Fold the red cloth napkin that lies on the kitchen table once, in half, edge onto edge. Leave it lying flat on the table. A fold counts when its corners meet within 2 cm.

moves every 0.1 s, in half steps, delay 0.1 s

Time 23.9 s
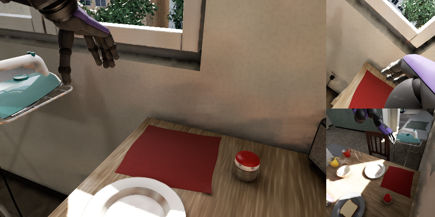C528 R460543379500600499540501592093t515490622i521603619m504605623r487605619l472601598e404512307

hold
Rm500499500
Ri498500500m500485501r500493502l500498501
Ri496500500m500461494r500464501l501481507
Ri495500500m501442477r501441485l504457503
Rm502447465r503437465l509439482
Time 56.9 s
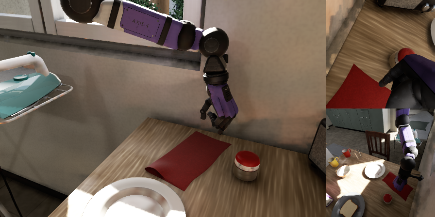C528 R538593408468591528568542441028t515515622i515580623m506537587r491531578l482532570e455511405

hold
hold
hold
hold
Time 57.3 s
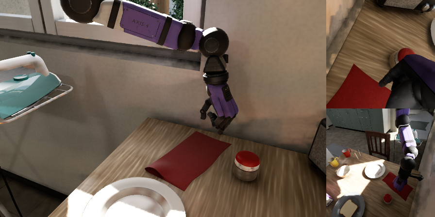C528 R538593408468591528568542441028t515515622i515580623m506537587r491531578l482532570e455511405

hold
hold
hold
hold
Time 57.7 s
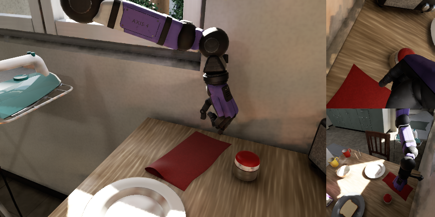C528 R538593408468591528568542441028t515515622i515580623m506537587r491531578l482532570e455511405

hold
hold
hold
hold
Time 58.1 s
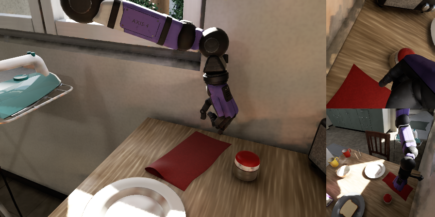C528 R538593408468591528568542441028t515515622i515580623m506537587r491531578l482532570e455511405

hold
hold
hold
hold
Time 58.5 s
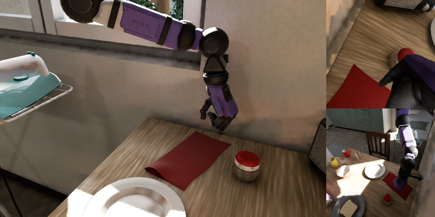C528 R538593408468591528568542441028t515515622i515580623m506537587r491531578l482532570e455511405

hold
hold
hold
R470506478494500493500t500505500i499496500
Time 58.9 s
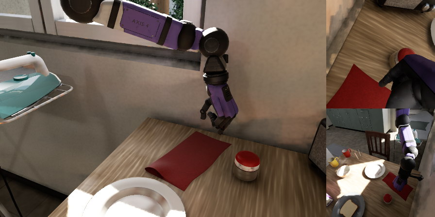C528 R538593408468591528568542441028t515515622i515580623m506537587r491531578l482532570e455511405

R442514457488498484500t500507500i499493500
R416522443485498480500
R422518444483496479500t501500500i500496500
R426516445483498479500t500499500
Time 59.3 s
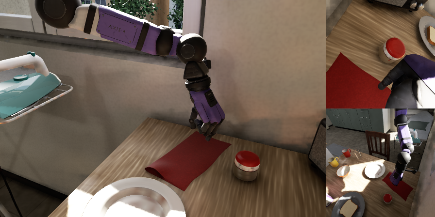C528 R527596399477595520573531439019t515521622i515574623m506537587r491531578l482532570e442514403

R423518446484498482500t500499500
R424520444485498480500t500503500
R424518444483496479500
R421520446483496479500t500502500
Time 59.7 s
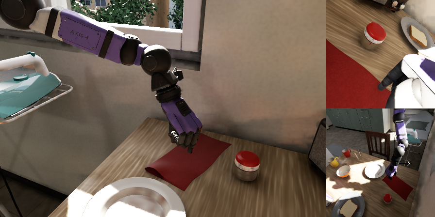C528 R513600388490599509577514438019t515521622i515573623m506537587r491531578l482532570e422514400

R429520449484498482500
R454530466490500487500
R482542487
R503542499
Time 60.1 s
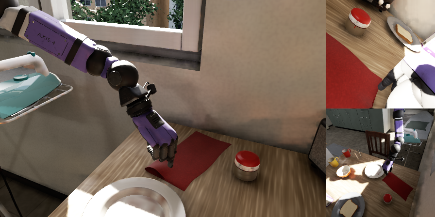C528 R501605379500600500579500438018t515522622i515573623m506537587r491531578l482532570e408512400

R502534501
R500526500
R500520500
R500514500
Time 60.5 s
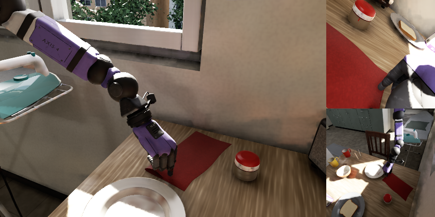C528 R501612379500600500579500438018t515522622i515573623m506537587r491531578l482532570e412513400

R500508500
hold
R500504500
hold
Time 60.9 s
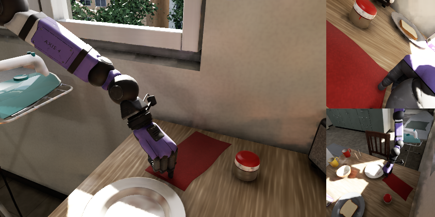C528 R502613379500600500579500438018t515522622i515573623m506537587r491531578l482532570e413513400

hold
R498496499
R498486499
R498468499
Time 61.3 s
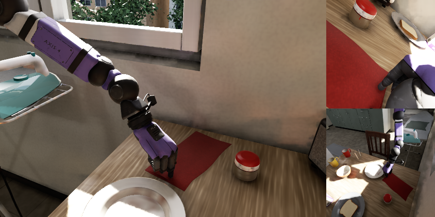C528 R501612379500600500579500438018t515522622i515573623m506537587r491531578l482532570e412513400

R500450500
R500434500
R500422500
R500414500
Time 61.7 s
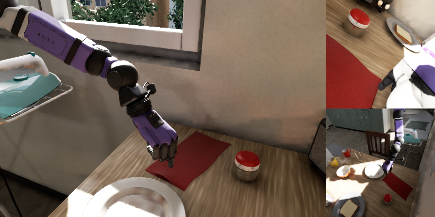C528 R501599379500600500579500438018t515522622i515573623m506537587r491531578l482532570e406511399

R499414502
R500428500
R502444501
R500468500
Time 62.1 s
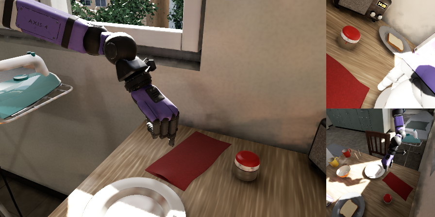C528 R501585379500600500579500438018t515522622i515573623m506537587r491531578l482532570e401510398

hold
hold
hold
hold
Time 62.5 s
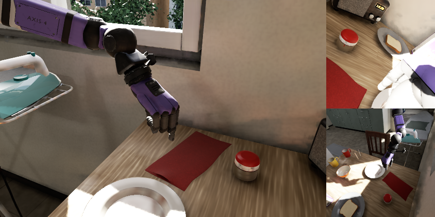C528 R501583379500600500579500438018t515522622i515573623m506537587r491531578l482532570e401509398

hold
hold
hold
hold
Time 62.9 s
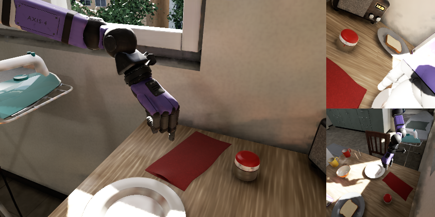C528 R501583379500600500579500438018t515522622i515573623m506537587r491531578l482532570e401509398

hold
hold
hold
hold
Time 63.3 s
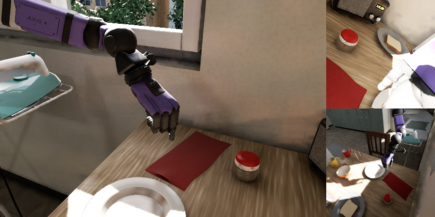C528 R501583379500600500579500438018t515522622i515573623m506537587r491531578l482532570e401509398

hold
hold
hold
hold
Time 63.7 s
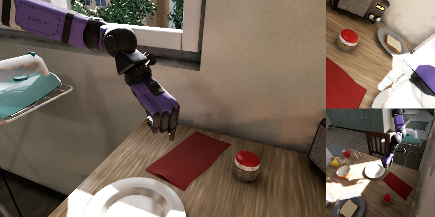C528 R501583379500600500579500438018t515522622i515573623m506537587r491531578l482532570e401509398

done
